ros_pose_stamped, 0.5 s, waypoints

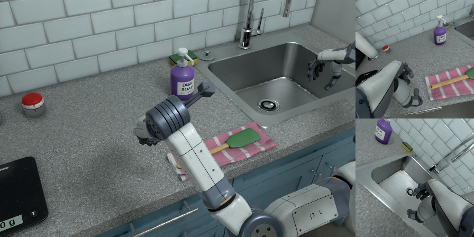R 427 -71 87, 8 2 -100, 98 18 8, 40, tips 15 19 124, 21 74 126, 4 74 125, -12 75 122, -28 77 109. L 362 492 119, 5 -29 -95, -98 -18 0, 21, tips 17 -22 106, 17 -71 108, 6 -44 74, -10 -40 66, -21 -39 59. Camera -153 733 659, 69 -36 -63, -46 -89 1
right_pose: {position: {x: 0.4274, y: -0.0711, z: 0.0873}, orientation: {x: 0.640, y: 0.767, z: 0.031, w: 0.025}}
right_gripper: {position: 0.0399}
right_thumb: {thumb_x: 0.0153, thumb_y: 0.0194, thumb_z: 0.1242}
right_index: {index_x: 0.0208, index_y: 0.0741, index_z: 0.1256}
right_middle: {middle_x: 0.0037, middle_y: 0.0744, middle_z: 0.1251}
right_ring: {ring_x: -0.0123, ring_y: 0.0746, ring_z: 0.1216}
right_little: {little_x: -0.0280, little_y: 0.0767, little_z: 0.1092}
left_pose: {position: {x: 0.3621, y: 0.4918, z: 0.1187}, orientation: {x: 0.759, y: -0.634, z: 0.116, w: 0.096}}
left_gripper: {position: 0.0206}
left_thumb: {thumb_x: 0.0165, thumb_y: -0.0220, thumb_z: 0.1065}
left_index: {index_x: 0.0166, index_y: -0.0715, index_z: 0.1079}
left_middle: {middle_x: 0.0062, middle_y: -0.0437, middle_z: 0.0741}
left_ring: {ring_x: -0.0100, ring_y: -0.0403, ring_z: 0.0658}
left_little: {little_x: -0.0211, little_y: -0.0393, little_z: 0.0591}

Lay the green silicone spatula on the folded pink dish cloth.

right_pose: {position: {x: 0.4273, y: -0.0709, z: 0.0875}, orientation: {x: 0.640, y: 0.767, z: 0.031, w: 0.025}}
right_gripper: {position: 0.0405}
right_thumb: {thumb_x: 0.0150, thumb_y: 0.0190, thumb_z: 0.1245}
right_middle: {middle_x: 0.0037, middle_y: 0.0746, middle_z: 0.1251}
right_little: {little_x: -0.0281, little_y: 0.0762, little_z: 0.1093}
left_pose: {position: {x: 0.3586, y: 0.5208, z: 0.1317}, orientation: {x: 0.772, y: -0.623, z: 0.102, w: 0.077}}
left_gripper: {position: 0.0210}
left_thumb: {thumb_x: 0.0165, thumb_y: -0.0219, thumb_z: 0.1064}
left_index: {index_x: 0.0162, index_y: -0.0719, index_z: 0.1082}
left_middle: {middle_x: 0.0062, middle_y: -0.0437, middle_z: 0.0734}
left_ring: {ring_x: -0.0101, ring_y: -0.0406, ring_z: 0.0650}
left_little: {little_x: -0.0208, little_y: -0.0393, little_z: 0.0592}
